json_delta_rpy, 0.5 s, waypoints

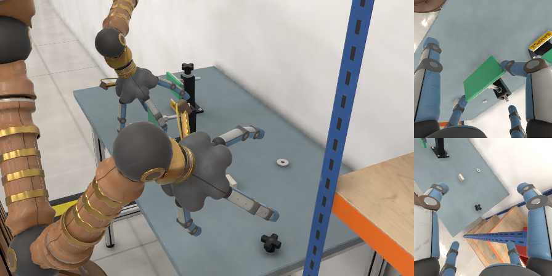R 404 -661 305, 68 36 -64, 34 -93 -15, 195, tips 0 -110 179, 109 0 179, 0 109 179, -109 0 179. L 482 -70 137, 43 0 -90, 0 100 0, 113, tips 0 66 179, 128 0 172, 0 -67 179, -116 0 177. Base. Camera 45 -1270 826, 39 76 -52, 89 -45 2

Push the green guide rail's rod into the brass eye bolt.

{"right": {"position": {"x": 0.1, "y": 0.0, "z": 0.0}, "rotation": {"roll": -0.1, "pitch": -0.1, "yaw": 0.0}}, "left": {"position": {"x": 12.7, "y": -0.6, "z": 0.7}, "rotation": {"roll": 0.0, "pitch": -0.1, "yaw": 0.1}, "grip": 0.50, "thumb": {"thumb_x": 0.0, "thumb_y": -27.4, "thumb_z": -6.1}, "index": {"index_x": 1.8, "index_y": 0.0, "index_z": -0.9}, "middle": {"middle_x": -1.0, "middle_y": 39.1, "middle_z": -11.0}, "ring": {"ring_x": 0.4, "ring_y": 0.0, "ring_z": 0.2}}}
